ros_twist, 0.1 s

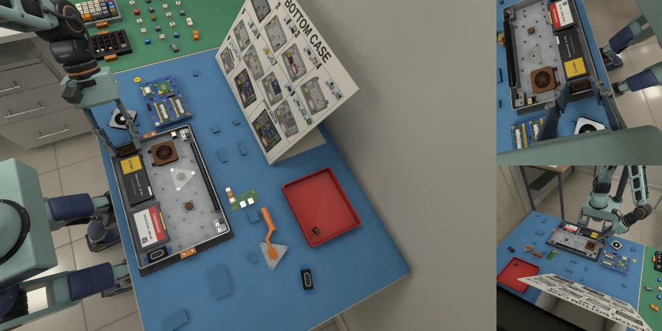R 336 103 34, -4 -53 -85, -100 9 -1, 50. Camera 451 -280 632, 24 30 -92, 89 -45 8

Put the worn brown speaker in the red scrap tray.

twist: {linear: {x: 0.000, y: 0.000, z: 0.000}, angular: {x: 0.00, y: 0.00, z: 0.00}}
gripper: {position: 0.039}
